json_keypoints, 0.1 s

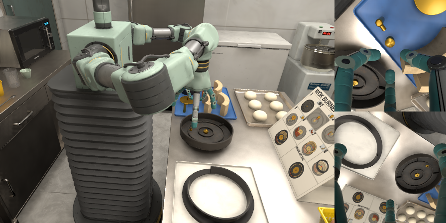R 388 -243 281, 0 0 -100, 0 100 0, 142, tips 0 -82 147, 71 41 147, -71 41 147. L 429 171 115, 0 0 -100, 9 100 0, 38, tips 0 27 147, 23 -13 147, -23 -13 147. Base. Camera 334 -914 688, -5 85 -53, 100 7 3
{"right": {"points": [388.9, -242.8, 400.6, 388.3, -323.7, 280.5, 388.6, -161.6, 280.7], "thumb": [0.0, -81.8, 146.7], "index": [70.7, 40.7, 146.7], "middle": [-70.8, 40.7, 146.7]}, "left": {"points": [429.2, 171.7, 235.1, 431.4, 200.3, 115.1, 426.0, 142.6, 115.2], "thumb": [0.0, 27.5, 147.1], "index": [23.1, -13.3, 146.5], "middle": [-23.1, -13.3, 146.5]}, "base": [0.0, 0.0, 0.000]}

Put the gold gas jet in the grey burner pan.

{"right": {"points": [388.7, -242.9, 400.6, 388.2, -323.8, 280.5, 388.5, -161.7, 280.7]}, "left": {"points": [429.2, 171.5, 209.9, 431.5, 200.2, 89.9, 426.0, 142.4, 90.0], "thumb": [0.0, 28.0, 146.9], "index": [23.3, -13.8, 147.1], "middle": [-23.3, -13.8, 147.1]}, "base": [0.0, 0.2, 0.000]}
